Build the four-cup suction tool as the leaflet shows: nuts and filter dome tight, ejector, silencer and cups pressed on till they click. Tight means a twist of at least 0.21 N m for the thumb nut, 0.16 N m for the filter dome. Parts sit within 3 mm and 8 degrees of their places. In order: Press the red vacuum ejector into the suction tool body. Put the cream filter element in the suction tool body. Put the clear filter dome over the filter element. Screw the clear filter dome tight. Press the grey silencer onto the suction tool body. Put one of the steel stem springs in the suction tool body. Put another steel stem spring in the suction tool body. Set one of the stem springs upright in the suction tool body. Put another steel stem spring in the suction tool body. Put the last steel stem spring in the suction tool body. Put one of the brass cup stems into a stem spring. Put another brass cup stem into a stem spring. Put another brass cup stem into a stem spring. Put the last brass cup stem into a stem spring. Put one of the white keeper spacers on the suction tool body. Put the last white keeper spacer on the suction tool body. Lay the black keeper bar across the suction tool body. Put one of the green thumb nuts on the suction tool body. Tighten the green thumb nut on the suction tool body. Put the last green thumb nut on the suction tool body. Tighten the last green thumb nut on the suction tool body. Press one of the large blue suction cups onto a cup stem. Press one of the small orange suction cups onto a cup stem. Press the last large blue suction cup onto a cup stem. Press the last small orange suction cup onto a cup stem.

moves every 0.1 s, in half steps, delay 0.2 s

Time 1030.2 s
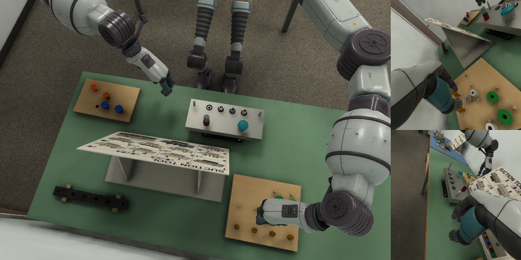C569 R459719384500600500574500432032t521532653i534584655m509585654e350675471 L548720265496598480598500482010t522464653i523420655m509446593e610666372

hold
hold
L500508502
L501516504
L503524504
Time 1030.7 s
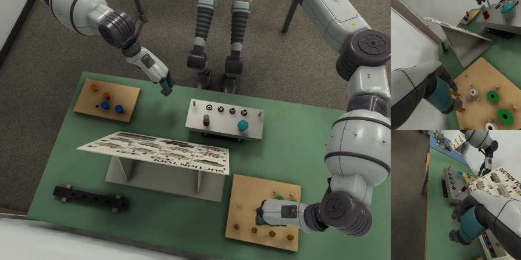C569 R459719384500600500574500432032t521532653i534584655m509585654e350675471 L548720265497598480598500482010t522464653i523420655m509446593e611666372

L500524500
L500526500
L498524498
L500524500
L500522500
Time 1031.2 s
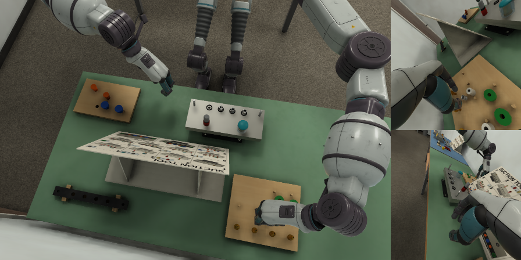C569 R459719384500600500574500432032t521532653i534584655m509585654e350675471 L548726266497598480598500482010t522464653i523420655m509446593e611668372

L500524502
L500524500
L500524502
L500520502
L502512502
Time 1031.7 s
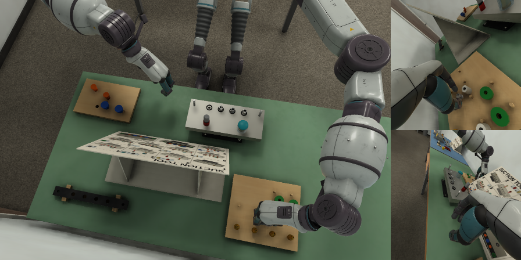C569 R459719384500600500574500432032t521532653i534584655m509585654e350675471 L548732266497598480598500482010t522464653i523420655m509446593e611671372

L502504500
hold
hold
L498500498
L497500496
hold
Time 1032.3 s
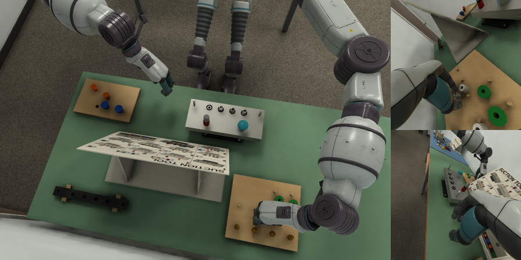C569 R459719384500600500574500432032t521532653i534584655m509585654e350675471 L548734266497598480598500482010t522464653i523420655m509446593e611672372

hold
hold
Lt500496500i501503500
Lt500495500i501505500
Lt500495500
Lt500495500i500505500
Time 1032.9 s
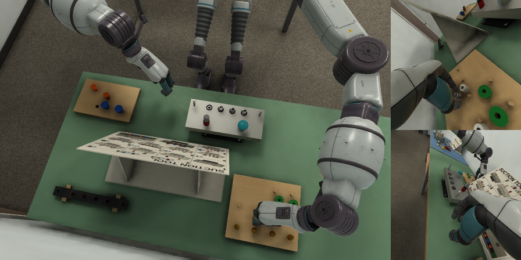C569 R459719384500600500574500432032t521532653i534584655m509585654e350675471 L548734265497598480598500482007t522461653i524422655m509446593e611672372

Lt500495500i500505500
Li500505500
Lt500498499i500503499m500500499
Lt500495498i501506498m500500497
Lm500501496
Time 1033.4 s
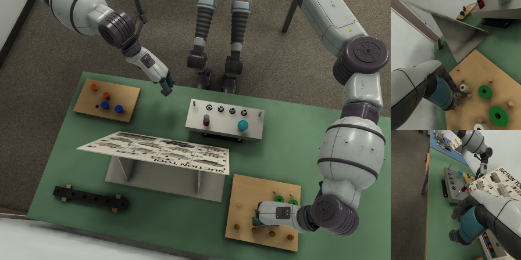C569 R459719384500600500574500432032t521532653i534584655m509585654e350675471 L548733265497598480598500482001t521458654i524427656m509446593e611672372

Lt501492498i501506498m500501496
Lm500500496
L500498500m500500496
L500490500t501495499i500504499m500500496
L500482500t501496499m500500497
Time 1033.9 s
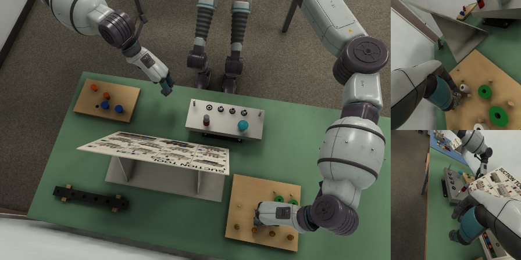C569 R459719384500600500574500432032t521532653i534584655m509585654e350675471 L548734265497598480598500482000t521457653i524427655m509446587e611672372

L500476502m500499498
L500476502m500499500
L500476502t502496499
L500476500
L500474500
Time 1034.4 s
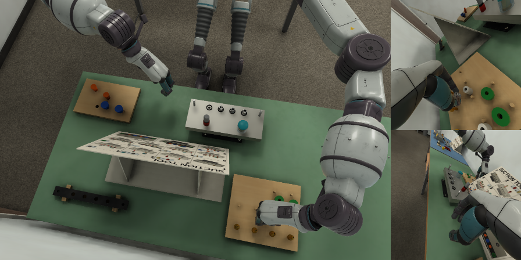C569 R459719384500600500574500432032t521532653i534584655m509585654e350675471 L548728266497598479598500482000t521457653i524427655m509446585e611669372

L500472500
L502472500
L502474500
L502474500
L500468500
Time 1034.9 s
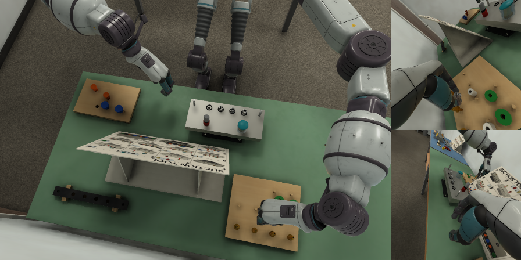C569 R459719384500600500574500432032t521532653i534584655m509585654e350675471 L548722266497598480598500482000t522457653i524427655m509445585e611666372

L501450504
L501434508
L500420520e521470512
L494420536500496500500
L480444559500488502500
